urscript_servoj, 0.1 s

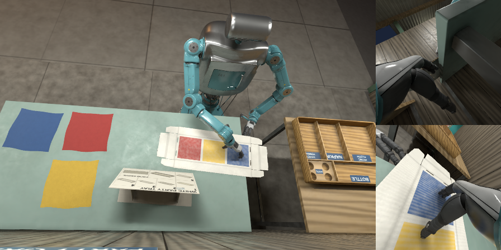R joints 54 -1 -53 63 46 -58 -22, 546 75 816, 6 -1 -100, 43 90 2, 96, tips 15 -13 123, 21 105 124, 3 107 125. L joints 22 45 -85 77 -110 -66 157, 407 201 737, 78 -37 -50, -45 21 -87, 96, tips 15 12 123, 21 -106 124, 4 -105 126. Torso joints 305. Base. Camera 960 -376 2076, -42 11 -90, 0 99 13
servoj([0.9439, -0.0120, -0.9295, 1.0968, 0.7944, -1.0056, -0.3828]) # right
rq_move(0) # right
set_thumb([0.015, -0.013, 0.123]) # right
set_index([0.021, 0.105, 0.124]) # right
set_middle([0.003, 0.107, 0.125]) # right
servoj([0.3824, 0.7840, -1.4757, 1.3508, -1.9249, -1.1606, 2.7470]) # left
rq_move(0) # left
set_thumb([0.015, 0.012, 0.123]) # left
set_index([0.021, -0.106, 0.124]) # left
set_middle([0.004, -0.105, 0.126]) # left
set_torso([0.305])
set_base([0.000, 0.000, 0.0000])

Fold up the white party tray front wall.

servoj([0.9509, -0.0269, -0.9385, 1.0546, 0.8018, -1.0179, -0.3963]) # right
set_middle([0.006, 0.106, 0.126]) # right
servoj([0.3863, 0.8145, -1.4670, 1.4122, -1.9095, -1.1350, 2.7177]) # left
set_middle([0.004, -0.112, 0.124]) # left
